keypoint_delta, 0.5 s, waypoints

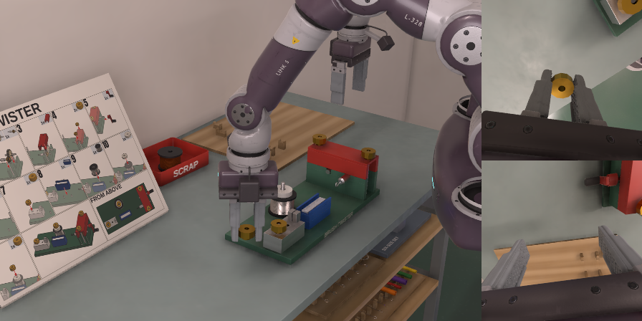R 249 617 1680, 0 100 0, -55 0 -83, 94. L 20 683 1170, 0 100 -1, 100 0 5, 28. Base. Camera 790, 1 43 90, 100 -2 0

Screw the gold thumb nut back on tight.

R500500500 L551474674492500502511500503 B500500500
